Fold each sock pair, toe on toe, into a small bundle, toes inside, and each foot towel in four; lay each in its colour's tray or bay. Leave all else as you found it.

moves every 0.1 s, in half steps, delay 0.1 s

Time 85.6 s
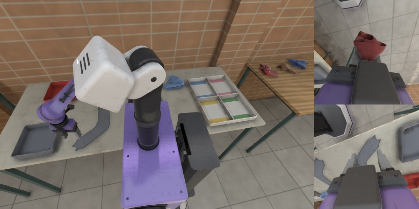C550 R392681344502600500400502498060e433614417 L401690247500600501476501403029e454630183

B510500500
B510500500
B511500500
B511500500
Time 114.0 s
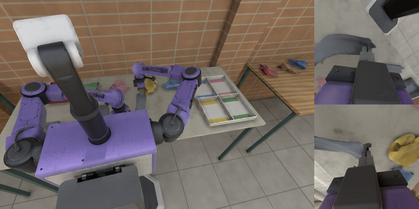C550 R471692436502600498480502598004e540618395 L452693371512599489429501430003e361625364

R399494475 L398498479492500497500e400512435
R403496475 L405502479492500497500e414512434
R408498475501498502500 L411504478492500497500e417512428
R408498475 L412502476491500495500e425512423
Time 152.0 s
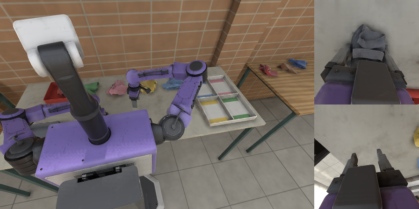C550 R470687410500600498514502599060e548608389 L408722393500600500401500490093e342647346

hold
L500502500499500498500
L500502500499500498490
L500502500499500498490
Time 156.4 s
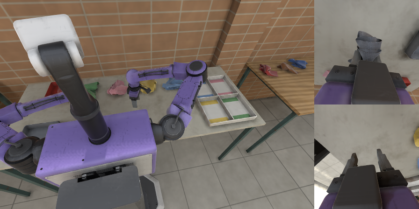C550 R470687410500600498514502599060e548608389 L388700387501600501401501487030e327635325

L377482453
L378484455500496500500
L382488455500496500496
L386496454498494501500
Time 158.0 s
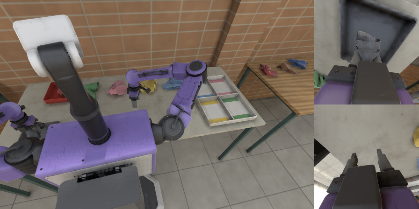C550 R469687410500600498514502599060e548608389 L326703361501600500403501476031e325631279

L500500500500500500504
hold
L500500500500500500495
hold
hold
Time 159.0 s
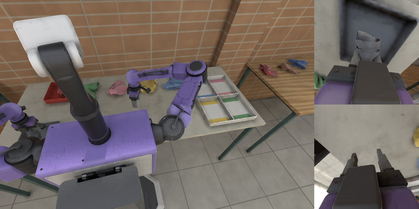C550 R470687410500600498514502599060e548608389 L326706361501600500403501476030e325631280

L497558493500500500495
L498554494
L499542498
L500530500
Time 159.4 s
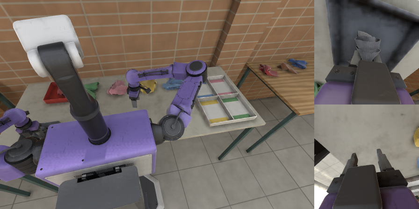C550 R469687410500600498514502599060e548608389 L325716360501600500403501476030e324632282

L500522500
L502516499
L502510499503500501504
hold
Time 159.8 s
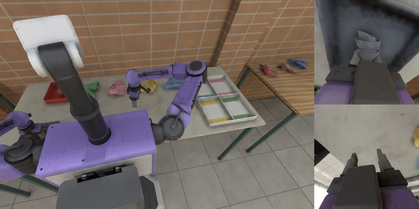C550 R469687410500600498514502599060e548608389 L325720360501600500403501476030e324632283

hold
L500500500500500500496
hold
hold
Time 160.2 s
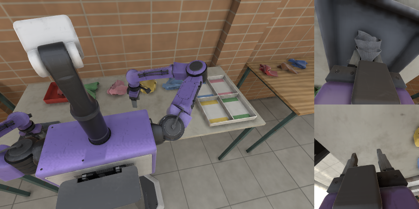C550 R470687410500600498514502599060e548608389 L325721360501600501403501476031e324632283

hold
L500500500500500500513
hold
hold
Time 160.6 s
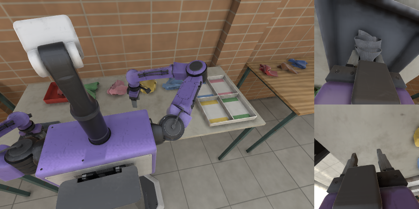C550 R470687410500600498514502599060e548608389 L325721360501600501403501476044e324632283

L500500500500500500497
hold
hold
hold
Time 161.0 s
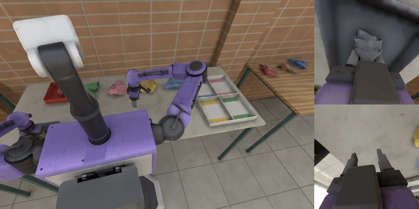C550 R469687410500600498514502599060e548608389 L325721360501600501403501476041e324632283

hold
L500500500500500500515
hold
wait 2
L500500500500500500513
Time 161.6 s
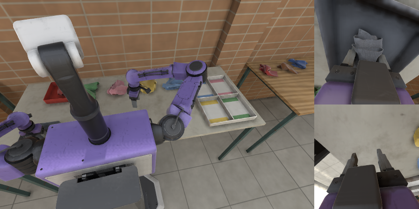C550 R469687410500600498514502599060e548608389 L325721360501600501403501476056e324632283

hold
hold
hold
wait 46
L500500500500500500512
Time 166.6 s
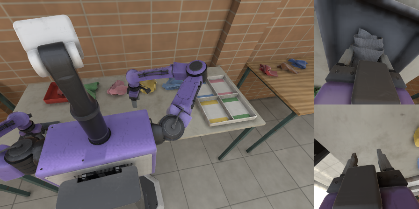C550 R469687410500600498514502599060e548608389 L325721360501600501403501476069e324632283

hold
hold
hold
L500500500500500500513
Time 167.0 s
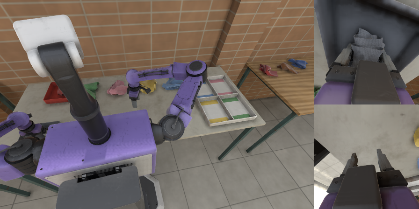C550 R469687410500600498514502599060e548608389 L325721360501600501403501476081e324632283

hold
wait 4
L500496500
L500486500
L501474502
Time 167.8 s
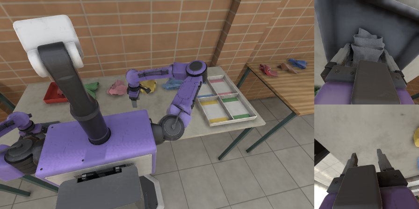C550 R469687410500600498514502599060e548608389 L325720360501600501403501476094e324632283

L502456504
L502442506e501490491
L500428506e501490491
L497420510e501490491
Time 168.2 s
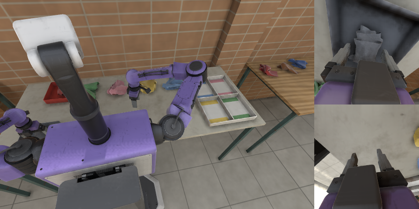C550 R469687410501600498514502599060e548608389 L325713361501600501403501476094e325632281

L498420512
L499424513
L499436509
L499452507
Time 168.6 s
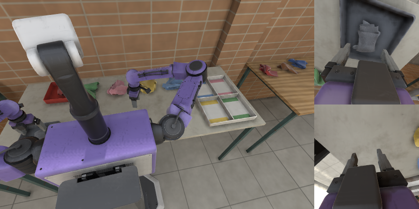C550 R469687410501600498514502599060e548607389 L325699363501600501403501476094e325630280

L499472503
hold
hold
hold
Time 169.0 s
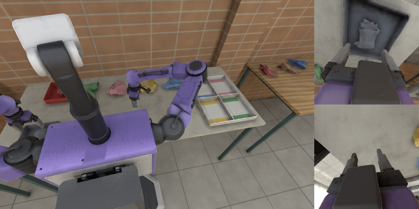C550 R469687410500600498514502599060e548607389 L325694363501600501403501476094e325630280

L506498508500484500500
L513496516500468500496
L518494523500458500500
L519494525500456500500
L520494527500454500500
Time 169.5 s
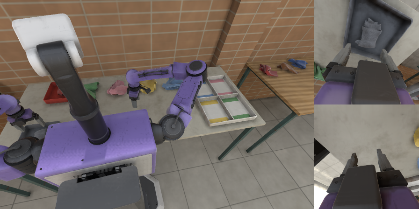C550 R469687410500600498514502599060e548607389 L326694366501600501407501462090e324630282

L520492527500454500495
L520490528500454500500
L519488531500456500500
L521488535500456500500
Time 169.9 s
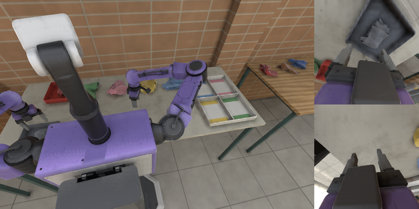C550 R469687410500600498514502599060e548607389 L330692371501600501422501438085e323630287

L522488537500454500496
L522488537500454500500
L523488536500454500500
L524490538500456500500e497504540
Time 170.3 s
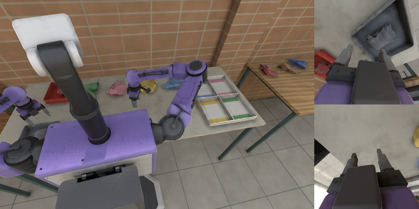C550 R469687410501600498514502599060e548607389 L333690377500600501442501419081e322630293

L527492539500456500496e500506541
Re502504499 L527492539500454500500e500508541
L527490539500454500497
L525492540500454500500
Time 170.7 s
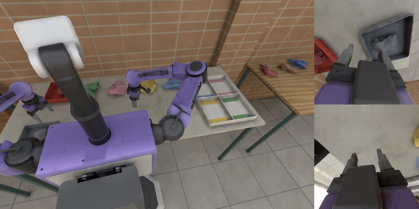C550 R469687410500600498514502599060e548608389 L337689384500600501466501406077e322631301

L525492540500456500500
L524492538500454500500
L524494538500454500496
L524498538502454499500
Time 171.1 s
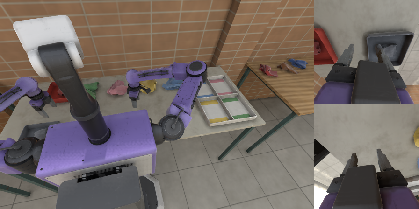C550 R469687410500600498514502599060e548608389 L342687390500600500493500400074e323631309

L525500540503456501500
L526500541501456502500
L528500542500456500500
L527502541500454500500e511500543
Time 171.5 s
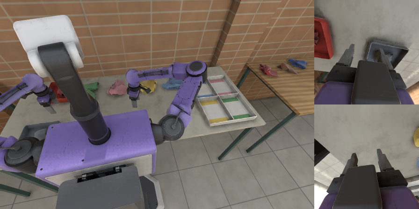C550 R469687410501600498514502599060e548608389 L346687397499600501521501402070e324630316

L529502540500454500497e511502543
L527502539500454500507e515502541
L527502541502454499500
L528504542502454499500
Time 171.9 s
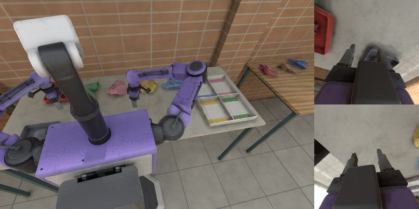C550 R469686410500600498514502599060e548608389 L350687404499600500547500412067e326630324

L532504545500456500500
L534504546500456500500
L535504548500456500500
L534504546503454501503e526500548
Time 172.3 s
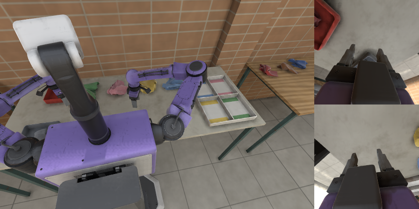C550 R469687410501600498514502599060e548608389 L356688412500600500570500428067e330629332

L534504546501454502497
L533506545500454500500
L533506543500456500500
L530506542502456499500
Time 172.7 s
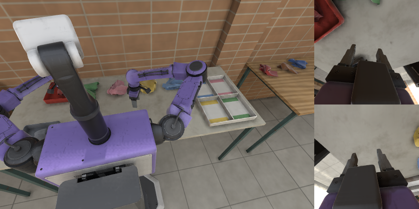C550 R469687410501600498514502599060e548608389 L362689420499600500587501451064e335628341

L529504538503454501500
L527504534502454499500e527500534
L526502532500454500497
L524504531500456500500
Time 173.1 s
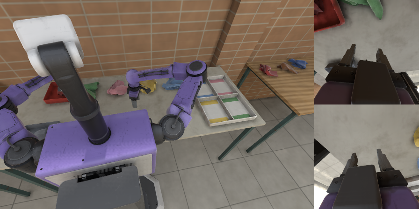C550 R470687410501600498514502599060e548608389 L367690427499600500597501476064e340627348

L521504530501456502500
L518502527503454501500
L515500522502456499500
L510500513502470499500
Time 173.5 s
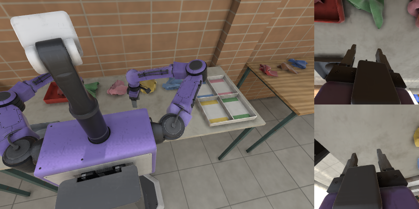C550 R470687410501600498514502599060e548607389 L371691433499600500600501507061e346626354

L505500507500486500503
hold
L500500500500500500496
hold
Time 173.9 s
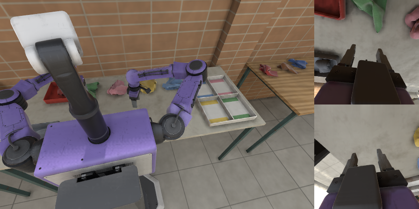C550 R469687410501600498514502599060e548607389 L372691434499600500599501517064e347625355

hold
hold
hold
L510516513504496500500e508516508
L520536527507492501500
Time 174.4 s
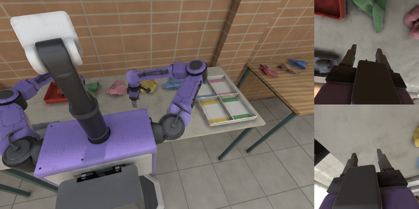C550 R470687410500600498514502599060e548607389 L372691434499600500599501517060e347625355

L531556539510488503500
L537562543510488504500
L536568539512488504500
L530566535512490504503
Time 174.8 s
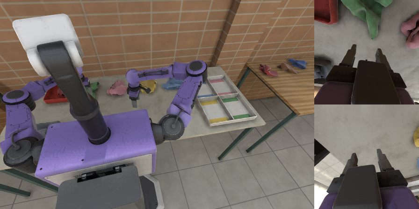C550 R469687410500600498514502599060e548608389 L377700441497600505597501524060e352630358

L518566529510492503500e532538519
L511564526507494501494e531540518
L507564521507496501500
L505562517507496501500
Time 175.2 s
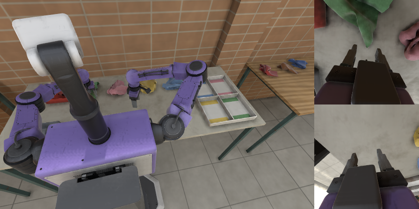C550 R469687410501600498514502599060e548608389 L380712446496599509596501528057e358636362

L505554513
L504546509504496500500
L502530506
L501516502503498501503
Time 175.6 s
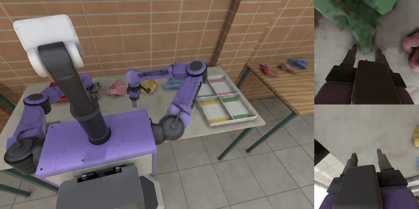C550 R470687410500600498514502599060e548608389 L381722448495599512595501531057e363641364

hold
L500500500500500500496
L500498500
hold
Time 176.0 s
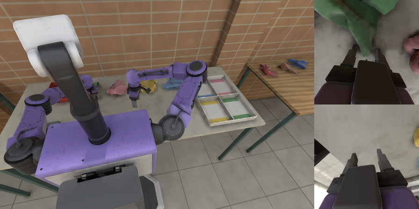C550 R470687410500600498514502599060e548608389 L381722448494599513595501531056e363641364

hold
L500500500500500500486
hold
hold
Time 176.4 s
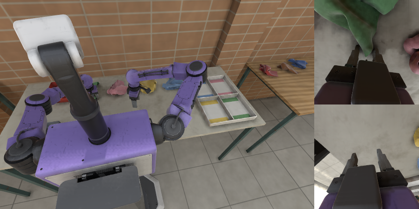C550 R470687410500600498514502599060e548608389 L381722448495599512595501531042e363641364

L500502500
L500500500500500500486
hold
hold
hold
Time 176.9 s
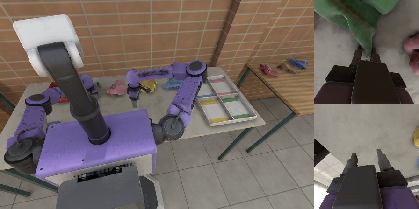C550 R470687410500600498514502599060e548608389 L381722448495599512595501531028e363642364

L502500499500500500490
L500500500500500500490
L500500500500500500495
hold
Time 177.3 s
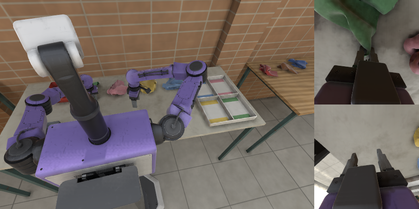C550 R470687410500600498514502599060e548608389 L381722448495599512595501531018e363642364

hold
hold
L500500500500500500493
L500500500500500500493
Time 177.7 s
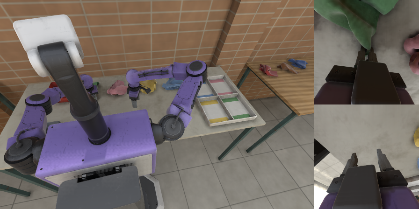C550 R470687410500600498514502599060e548608389 L381722448495599512595501531003e363642364

hold
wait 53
L500478496504502500500
L500454494507504501500e467474488
L500430494508506503500e460464482
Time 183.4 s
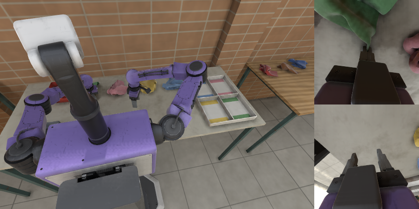C550 R470687410500600498514502599060e548608389 L381721448495599514595501530003e362641364

L500420496508506503500e465462484
L500414496508506503500e467458483
L498410496507506501500e470456484
L499408492507506501500e472456484
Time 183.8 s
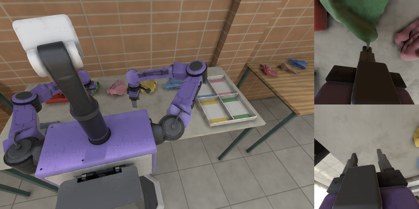C550 R470687410500600498514502599060e548608389 L381707447493598519596501527003e356634361

L502408488507506501500e473456481
L505408485510506503500e470456475
L507408484512504504500e472456475
L508404482512504504500e474456474
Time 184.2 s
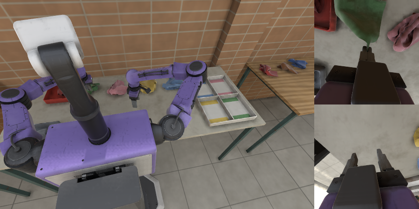C550 R469687410500600498514502599060e548608389 L381688445492596526597501523003e349624356

L511398480514504503500e476454473
L515394479514504503500e480452473
L519392477514504503500e486452476
L523392477514502503500e488458477
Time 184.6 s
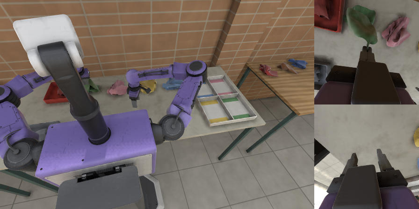C550 R469687410500600498514502599060e548608389 L384670442491593535598501521003e345616351

L523394477514504503500
L523400477515504505500
L521404478515504505500
L520408475513504505500e495464478
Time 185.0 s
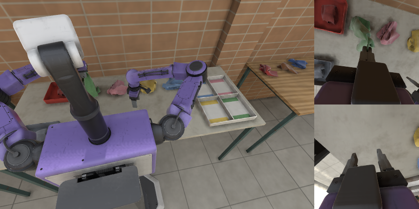C550 R469687410500600498514502599060e548608389 L387654438490590542598502519003e343611347

L519412473512504504500e495468478
L522416474514504503500e498470479
L527420476514504503500e501470482
L531420474514504503500e504468483
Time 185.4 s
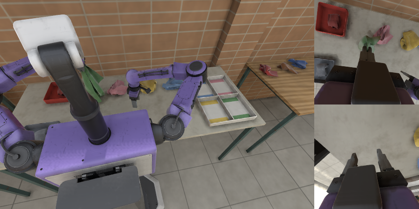C550 R469687410501600498514502599060e548608389 L391639434489586550598502517003e343604343

L534418473513504501500e505468485
L534418473513504501500
L534420471513504501500
L534426471514506503500
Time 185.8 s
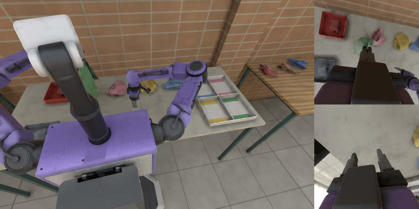C550 R470687410500600498514502599060e548608389 L398623429490581558599502515003e344597340

L534430473514506503500e510472487
L535436475514506503500e509476490
L532442478514504503500e510480492
L527448482513504501500
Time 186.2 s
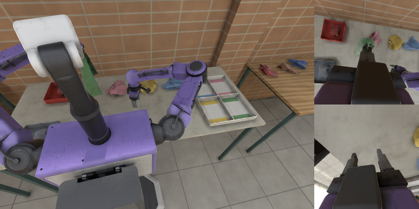C550 R470687410500600498514502599060e548608389 L403612424491576565599502512003e345593338

L520458485513504501500
L511472491
hold
hold
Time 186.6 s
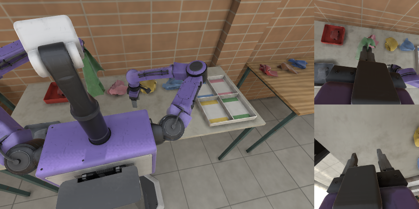C550 R470687410500600498514502599060e548608389 L406606422491571570599502510003e346591336

hold
hold
B500500498
L500500500501500502500 B500500493
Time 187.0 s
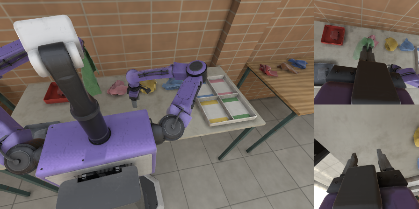C550 R470687410500600498514502599060e548608389 L406605422492571570599502510003e346591336

B500500485
B500500476
L504500500 B501500469
R504500498 B501500462
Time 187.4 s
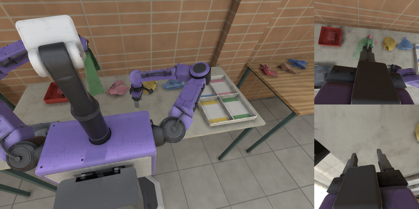C550 R475687409500600498519502598060e551608385 L412606425495571570600503505003e348591341

B501500456
R502500499 B501500449
L502498499 B501500443
R502500499500502500500 B501500438
